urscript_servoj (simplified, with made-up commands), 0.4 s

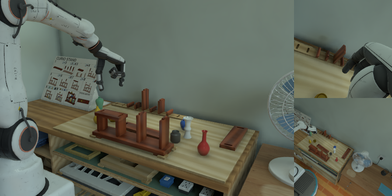R joints -16 -1 106 -46 53 38, 627 94 191, 4 -2 -100, 94 -33 4, 58, tips 22 11 177, 21 118 178, 9 62 105, -14 57 93, -30 55 84. Torso joints 405. Base. Camera -319 -694 475, 82 51 -28, 53 -85 0
servoj([-0.2806, -0.0102, 1.8535, -0.7949, 0.9199, 0.6605])
rq_move(146)
set_thumb([0.022, 0.011, 0.177])
set_index([0.021, 0.118, 0.178])
set_middle([0.009, 0.062, 0.105])
set_ring([-0.014, 0.057, 0.093])
set_little([-0.030, 0.055, 0.084])
set_torso([0.405])
set_base([0.000, 0.000, 0.0000])

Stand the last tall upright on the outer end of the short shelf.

servoj([-0.2375, 0.0457, 1.7955, -0.5478, 0.7579, 0.3430])
rq_move(172)
set_thumb([0.021, 0.022, 0.177])
set_index([0.022, 0.103, 0.177])
set_middle([0.009, 0.062, 0.102])
set_ring([-0.014, 0.057, 0.091])
set_little([-0.030, 0.055, 0.083])
set_base([0.000, 0.000, 0.0006])
